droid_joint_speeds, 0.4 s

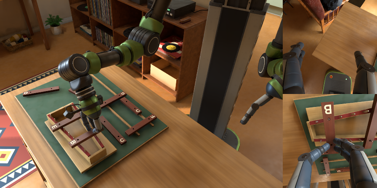R joints 10 33 72 38 -95 107, 673 -262 114, -1 -3 -100, -34 -94 3, 8, tips 0 -9 144, 12 17 147, -12 17 147. L joints 20 -4 137 49 -103 88, 491 260 237, 59 6 -81, 10 -100 0, 126, tips 0 75 145, 12 -74 147, -12 -74 147. Torso joints 643. Base. Camera 1075 168 752, -66 -38 -65, -50 86 0

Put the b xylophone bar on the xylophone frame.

[0.00, -0.01, -0.05, 0.00, 0.05, -0.03, 1.00, 0.000, 0.000, 0.000, 0.000, 0.000, 0.000, 0.000, 0.000, 0.000, 0.00, 0.00, 0.00, 0.00, 0.00, 0.00, 0.00, 0.000, 0.000, 0.000, 0.000, 0.000, 0.000, 0.000, 0.000, 0.000, 0.000, 0.000, 0.000, 0.000]
